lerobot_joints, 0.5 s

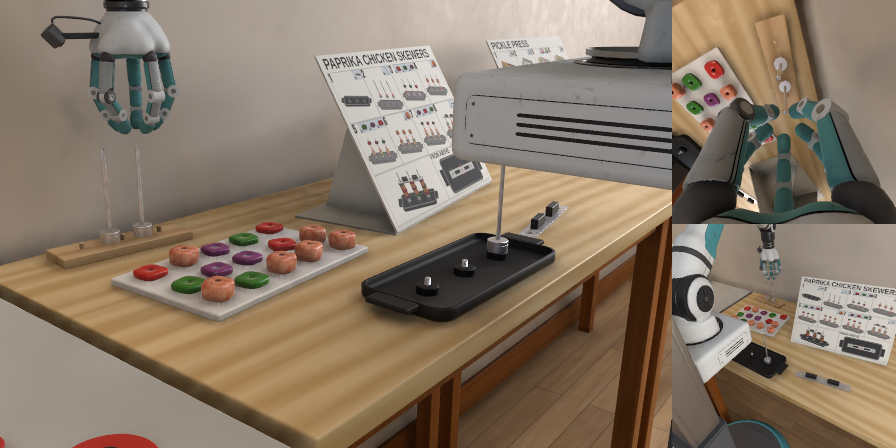R joints -16 46 73 0 60 91, 690 185 182, 0 0 -100, 27 -96 0, 30, tips 0 -23 147, 22 -7 147, 14 18 146, -14 18 146, -22 -7 147. Torso joints 780. Base. Camera -168 785 334, 61 -74 -29, -77 -64 0
{"j1.pos": -16.3, "j2.pos": 46.4, "j3.pos": 73.2, "j4.pos": -0.1, "j5.pos": 60.2, "j6.pos": 91.0, "grip.pos": 19, "thumb_x.pos": 0.0, "thumb_y.pos": -22.6, "thumb_z.pos": 146.6, "index_x.pos": 22.4, "index_y.pos": -7.5, "index_z.pos": 147.0, "middle_x.pos": 13.7, "middle_y.pos": 18.3, "middle_z.pos": 146.4, "ring_x.pos": -13.6, "ring_y.pos": 18.5, "ring_z.pos": 146.4, "little_x.pos": -21.7, "little_y.pos": -6.9, "little_z.pos": 146.6, "t1.pos": 780.0, "forward.pos": 0.0, "left.pos": 0.0, "turn_left.pos": 0.0}

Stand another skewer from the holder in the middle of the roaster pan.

{"j1.pos": -16.5, "j2.pos": 47.6, "j3.pos": 71.2, "j4.pos": 0.2, "j5.pos": 60.8, "j6.pos": 90.0, "grip.pos": 19, "thumb_x.pos": 0.0, "thumb_y.pos": -22.6, "thumb_z.pos": 146.6, "index_x.pos": 22.3, "index_y.pos": -7.6, "index_z.pos": 147.0, "middle_x.pos": 13.7, "middle_y.pos": 18.2, "middle_z.pos": 146.4, "ring_x.pos": -13.3, "ring_y.pos": 19.0, "ring_z.pos": 146.1, "little_x.pos": -22.3, "little_y.pos": -6.9, "little_z.pos": 146.6, "t1.pos": 780.0, "forward.pos": 0.0, "left.pos": 0.0, "turn_left.pos": 0.0}
